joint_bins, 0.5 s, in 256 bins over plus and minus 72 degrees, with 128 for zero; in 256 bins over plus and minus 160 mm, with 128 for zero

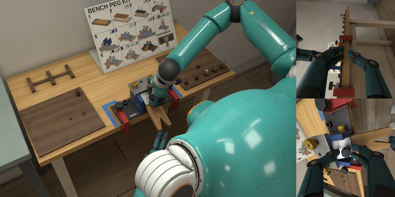R joints 111 35 -100 114 67 -70 -59, 439 -4 96, 39 -1 -92, -91 19 -38, 28, tips 0 -23 146, 12 22 147, -12 21 147. L joints -5 28 -37 108 -27 18 35, 313 19 -7, 64 -77 1, 1 0 -100, 6, tips 0 12 145, 12 -11 147, -12 -11 147. Torso joints 461. Base. Camera -166 425 934, 54 -37 -75, -53 -85 3

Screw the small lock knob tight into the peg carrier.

140 125 115 128 133 140 31 38 128 132 128 128 124 128 128 124 128 128 128 128 128 128 128 128 13 128 128 128 128 128 128 128 128 128 128 128 128 128
